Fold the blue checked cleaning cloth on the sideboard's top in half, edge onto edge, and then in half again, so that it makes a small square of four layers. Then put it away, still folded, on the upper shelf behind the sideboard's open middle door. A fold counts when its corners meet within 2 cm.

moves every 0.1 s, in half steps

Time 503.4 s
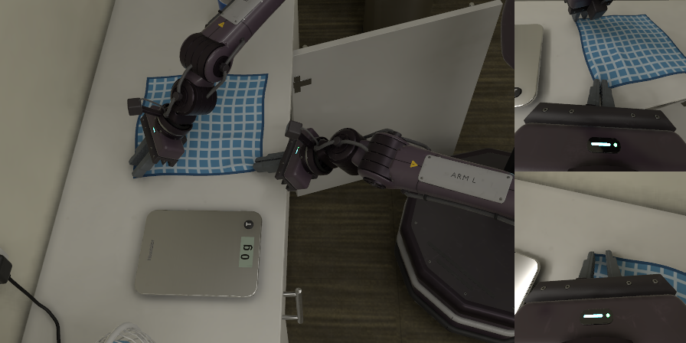C557 R417750415434572478468499595020e511679486 L479750414421555528533500594003e596694352

R503510499
R502512501
hold
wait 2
R504516500501498498490
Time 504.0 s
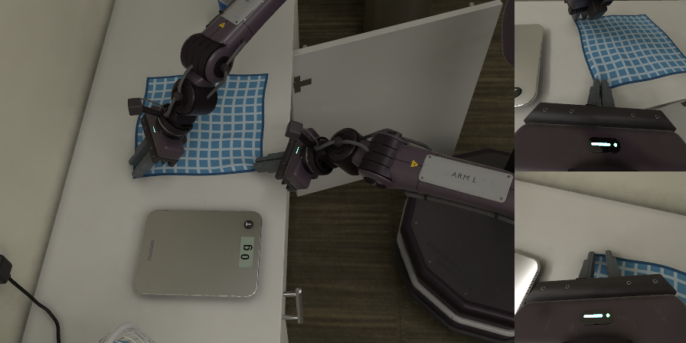C557 R417750415434572478468499595020e511679486 L479750414421555528533500594003e596694353

R504518500501498498490
R504518500501500498490
hold
R504518500502498497492
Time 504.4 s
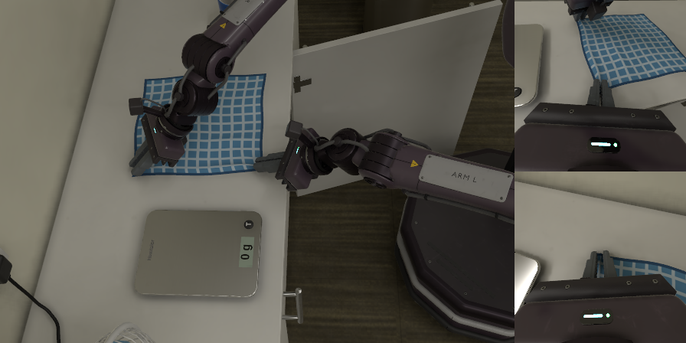C557 R417750414433571478468500595011e511679486 L479750414421555528533500594003e596694353

R504518500502498497495
R504518500502498497495
R504518500500500496495
R505518503
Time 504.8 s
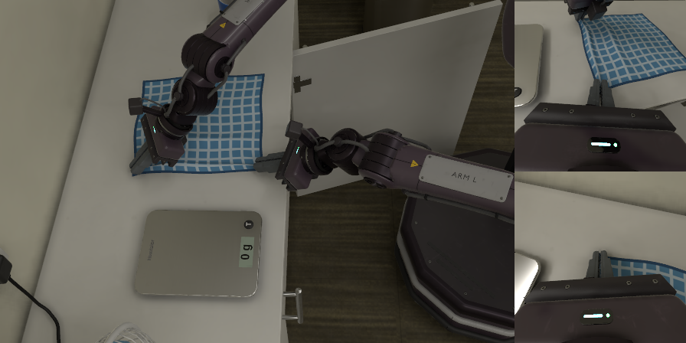C557 R417750414434571477468500595003e511679486 L479750414421555528533500594003e596694353

hold
hold
hold
R507504500 L504490498
R509486496505498496500 L505472496499500497500
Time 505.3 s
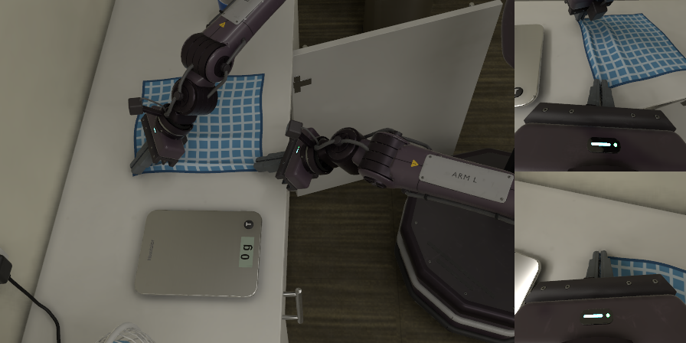C557 R418750414434572478468500595003e511679486 L479749414421555528533500594002e596694352

R510456492 L505448492
R509428489 L507432488
R512420481 L512426481499500497500
R511426471 L510428473
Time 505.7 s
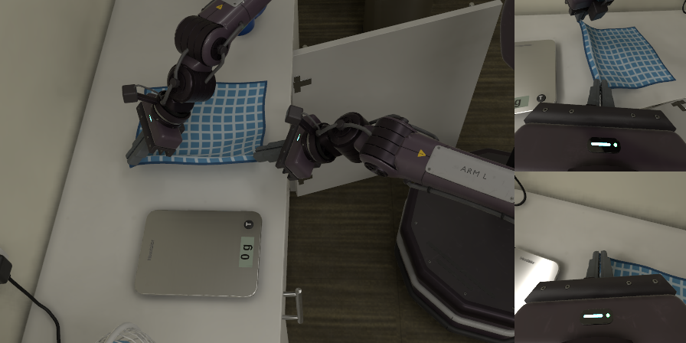C557 R419736411435573478467499594003e511675487 L481734410422557527533500594002e596688347

R508432458501500498500 L507434459
R507440448 L505442451
R508444446 L507448448
R508452449 L506454452
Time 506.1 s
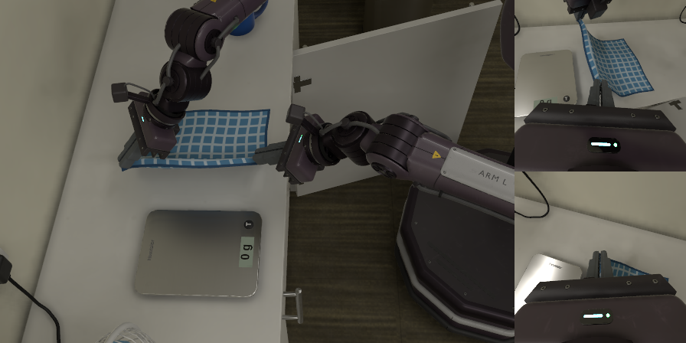C557 R420724400436573478467499594003e508671479 L481722400422557527533500594002e599682340

R507462459 L505462461
R505474473 L504474474
R504484486 L503486488
hold
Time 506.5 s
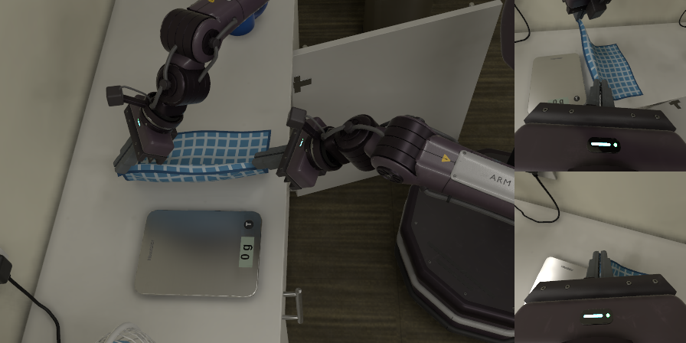C557 R421719395436573478467499595003e508670473 L482718395423557527533500594002e601679336

hold
hold
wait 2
R502504515496504500500 L503504514496502502500
R502510534491508499500 L503510530492506505500
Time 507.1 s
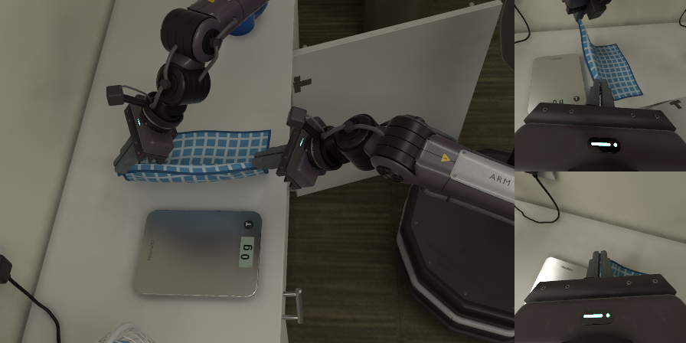C557 R421719396435573478468500595003e508670474 L482718396422557527534501594002e600679337

R501516555487514499500 L502518550489510507500
R499520566484518499500 L501524562486512508500
R499528570481520500500 L502530569483514508500
R501534571479522499500 L501536567482514510500
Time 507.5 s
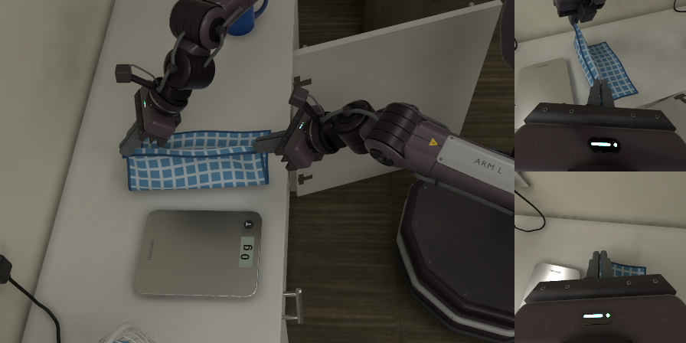C557 R420725409433571478481512597003e510673487 L481724409422556528542513590002e596680342

R502540569480522497500 L502542565482514510500
R499544566480520497500 L502546560483514508500
R500548561479522499500 L502550558483514508500
R502552558479522499500 L502554553482514510500
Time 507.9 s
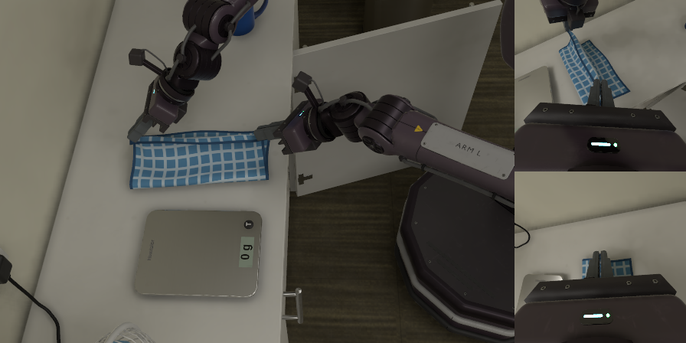C557 R419735424431569479498527596003e515675498 L481734422421554529550527582002e592682351

R502556550482522498500 L502556546482514510500
R499554547482522498500 L502556539483512508500
R500544533484516499500 L504544528487510506500
R502530523490512501520 L504528519491508504520
